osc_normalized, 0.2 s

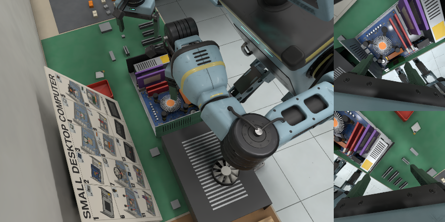R 401 -278 957, 0 0 -100, 70 -71 0, 110. L 383 -44 918, 0 1 -100, -82 -57 0, 86. Base. Camera 668 400 1641, -24 -45 -86, -87 50 -2

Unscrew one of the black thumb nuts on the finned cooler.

[0.000, 0.000, 0.000, 0.000, 0.000, 0.000, -1.00, -0.016, -0.145, -0.114, -0.005, 0.002, -0.423, -0.56, 0.000, 0.000, 0.000]
